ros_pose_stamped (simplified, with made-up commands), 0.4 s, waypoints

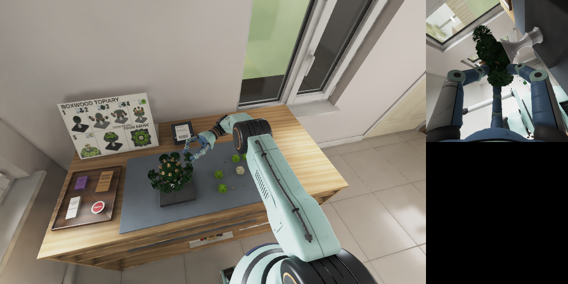R 500 205 946, -59 80 -5, -67 -53 -53, 35, tips 0 -23 146, 23 14 146, -22 13 147. Base. Head -12 50. Camera 43 194 1570, 63 -13 -77, -21 -98 0
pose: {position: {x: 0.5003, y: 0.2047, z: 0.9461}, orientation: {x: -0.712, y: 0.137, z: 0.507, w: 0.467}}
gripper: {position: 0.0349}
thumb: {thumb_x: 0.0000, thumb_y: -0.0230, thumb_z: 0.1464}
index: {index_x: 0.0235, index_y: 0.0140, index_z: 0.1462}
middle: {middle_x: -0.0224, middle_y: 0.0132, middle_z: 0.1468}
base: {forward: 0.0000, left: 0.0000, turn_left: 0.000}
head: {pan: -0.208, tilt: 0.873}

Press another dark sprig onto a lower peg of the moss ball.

pose: {position: {x: 0.4967, y: 0.2113, z: 0.9480}, orientation: {x: -0.709, y: 0.134, z: 0.508, w: 0.471}}
gripper: {position: 0.0194}
thumb: {thumb_x: 0.0000, thumb_y: -0.0187, thumb_z: 0.1450}
index: {index_x: 0.0144, index_y: 0.0107, index_z: 0.1431}
middle: {middle_x: -0.0122, middle_y: 0.0100, middle_z: 0.1435}
base: {forward: -0.0002, left: -0.0002, turn_left: 0.000}
